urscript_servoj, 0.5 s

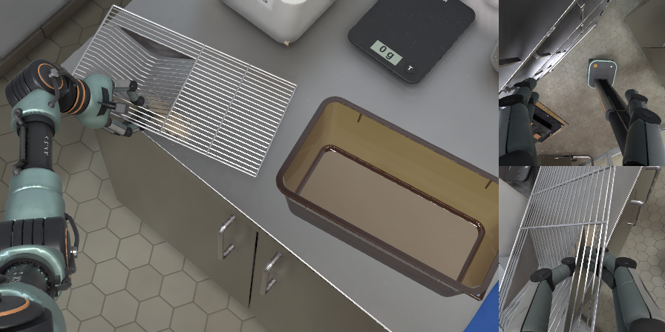R joints 30 -5 48 -46 -72 -141, 605 -327 67, 20 -61 -77, -87 25 -42, 0, tips 0 -5 145, 12 9 145, -12 10 146. L joints 14 125 138 -55 76 -51, 315 327 494, 0 0 -100, 0 -100 0, 126, tips 0 75 145, 12 -74 147, -12 -74 147. Torso joints 936. Camera -75 -429 1348, 40 -6 -91, -8 -100 3
servoj([0.5225, -0.0956, 0.8319, -0.8015, -1.2488, -2.4675]) # right
rq_move(255) # right
set_thumb([0.000, -0.005, 0.145]) # right
set_index([0.012, 0.009, 0.145]) # right
set_middle([-0.012, 0.010, 0.146]) # right
servoj([0.2441, 2.1789, 2.4044, -0.9656, 1.3201, -0.8928]) # left
rq_move(0) # left
set_thumb([0.000, 0.075, 0.145]) # left
set_index([0.012, -0.074, 0.147]) # left
set_middle([-0.012, -0.074, 0.147]) # left
set_torso([0.936])

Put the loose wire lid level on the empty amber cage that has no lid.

servoj([0.5275, -0.1109, 0.8534, -0.8454, -1.2973, -2.4899]) # right
set_thumb([0.000, 0.024, 0.125]) # right
set_index([0.012, -0.012, 0.134]) # right
set_middle([-0.012, -0.014, 0.133]) # right
servoj([0.2466, 2.1728, 2.4052, -0.9689, 1.3250, -0.8898]) # left
